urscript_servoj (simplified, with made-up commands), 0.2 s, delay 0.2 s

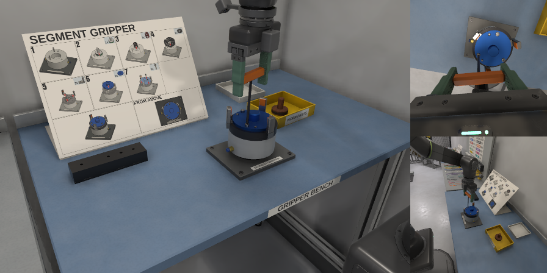R joints -29 18 91 0 70 13, 452 142 201, 0 0 -100, 27 -96 0, 79. Torso joints 438. Base. Camera -38 579 459, 72 -48 -51, -55 -84 1
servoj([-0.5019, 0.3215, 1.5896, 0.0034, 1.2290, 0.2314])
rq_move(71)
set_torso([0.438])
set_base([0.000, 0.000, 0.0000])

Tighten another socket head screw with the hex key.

servoj([-0.5026, 0.3244, 1.5842, 0.0029, 1.2361, -0.6006])
rq_move(94)
